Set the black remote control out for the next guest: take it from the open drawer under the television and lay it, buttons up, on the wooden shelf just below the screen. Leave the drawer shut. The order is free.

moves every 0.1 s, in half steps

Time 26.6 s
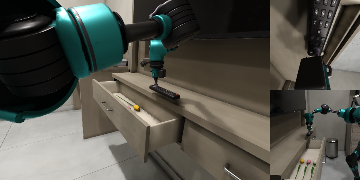C517 R531548415507600503438507422000e527489345

R604500510
R596514508
R578524507
R544532505
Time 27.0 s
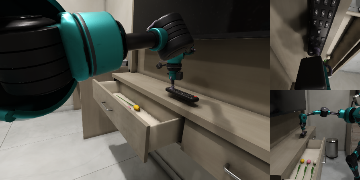C517 R553551416507600503438507422000e526496349

R514536502
R502528500
R500518500
hold
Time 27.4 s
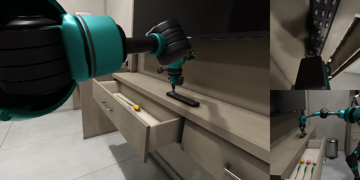C517 R553556417508600503438508422000e526500350

hold
hold
R500502500500500500530
hold
hold
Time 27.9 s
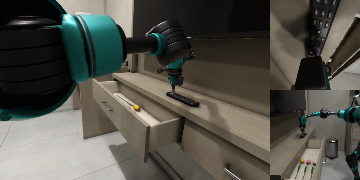C517 R553556417508600504438508422040e526500350

hold
hold
hold
R498490500
R496470499
